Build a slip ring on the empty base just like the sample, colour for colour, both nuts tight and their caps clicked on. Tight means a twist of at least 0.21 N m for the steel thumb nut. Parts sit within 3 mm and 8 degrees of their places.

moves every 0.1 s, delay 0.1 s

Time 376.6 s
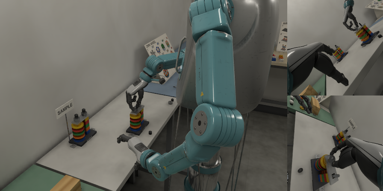C526 R486641516500600500407500464006t504533624i526562626m506544570e564591573 L482654446459577549549564441096t515512623i521394624m504394625e538576373

Rt512506498i493494497
Rt511507498i494493498
Rt509508498
Rt504499500i497501500
Rt502496500i498504500
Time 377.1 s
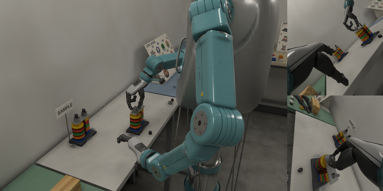C526 R486642516500600500407500464011t515529624i516566626m506544570e564591573 L482654446459577549549564441096t515512623i521394624m504394625e538576374

Rt501495500i498505500
Rt497496500i503504500
Rt490499500i510500500
Rt484504500i515495500
Rt484508500i515492500
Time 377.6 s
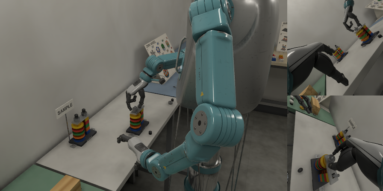C526 R486642516500600500407500464018t510524624i522570626m506544570e564591573 L482654446459577549549564441096t515512623i521394624m504394625e538576373

Rt491509500i508492500
Rt500510500i500491499
Rt507511499i495490498
Rt508509499i494491498
Rt508504499i495494498
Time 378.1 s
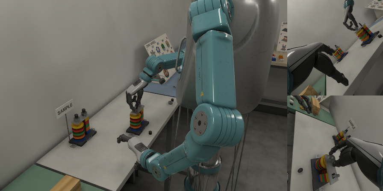C526 R486642516500600500407500464001t501536624i531560626m506544570e564591573 L482654446459577549549564441096t515512623i521394624m504394625e538576373

Ri495494498
Rt509503499i494495498
Rt510503499i493495498
Rt511504498i492495497
Rt511505498i492494497
